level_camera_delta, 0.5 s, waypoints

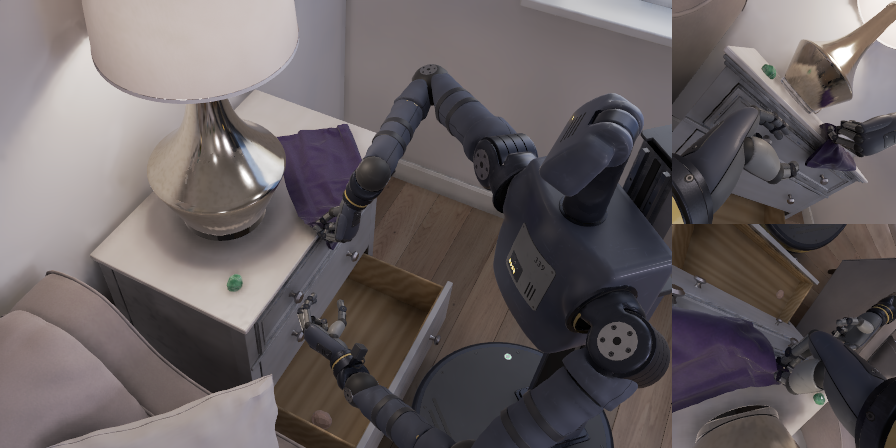R -26 1232 1078, -78 53 33, 30 78 -54, 0, tips 17 41 124, 26 51 126, 6 47 124, -10 43 56, -22 42 51. L -11 1302 912, 14 4 99, 99 7 -15, 44, tips 15 -17 124, 24 -77 125, 6 -76 125, -10 -41 66, -22 -39 60. Camera 2007, 1 75 66, 100 -1 0

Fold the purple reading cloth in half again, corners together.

R509468504485518483500t503531484i492482492m499487492r500500500l500500500 L546485516500499499501t500501500m500500500r500501500l500500500
